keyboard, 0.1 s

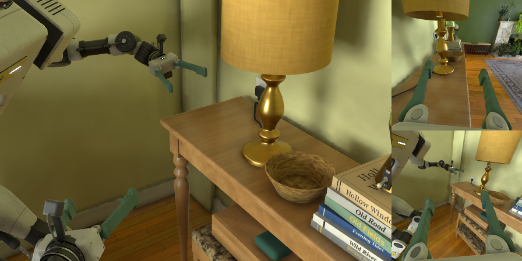R -189 554 717, 17 7 98, 95 -28 -15, 124. L -33 587 1406, 60 7 -80, -80 15 -58, 124. Camera 1500, 0 48 87, 100 1 0

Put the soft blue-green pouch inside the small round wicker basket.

R> f8 L> f8
